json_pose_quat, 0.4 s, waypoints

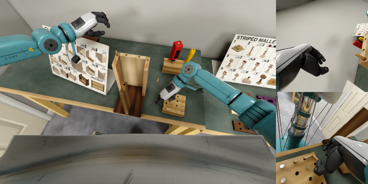R 351 -148 869, -10 -4 -99, -37 93 1, 24, tips 17 20 107, 16 75 108, 6 44 74. L 575 144 1149, 64 -42 -65, -33 62 -71, 21, tips 15 -29 124, 21 -65 126, 4 -65 126. Base. Head 0 62. Camera 95 0 1476, 47 0 -88, 0 -100 0
{"right": {"position": [0.351, -0.148, 0.869], "rotation": [0.054, 0.190, -0.980, 0.008], "gripper": 0.024, "thumb": [0.017, 0.020, 0.107], "index": [0.016, 0.075, 0.108], "middle": [0.006, 0.044, 0.074]}, "left": {"position": [0.575, 0.144, 1.149], "rotation": [0.259, -0.289, 0.861, -0.328], "gripper": 0.021, "thumb": [0.015, -0.029, 0.124], "index": [0.021, -0.065, 0.126], "middle": [0.004, -0.065, 0.126]}, "base": [0.000, 0.000, 0.000], "head": [0.000, 1.084]}

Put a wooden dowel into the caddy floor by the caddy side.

{"right": {"position": [0.350, -0.148, 0.854], "rotation": [0.050, 0.200, -0.978, 0.009], "gripper": 0.017, "thumb": [0.017, 0.025, 0.106], "index": [0.018, 0.068, 0.108]}, "base": [0.000, 0.000, 0.001]}
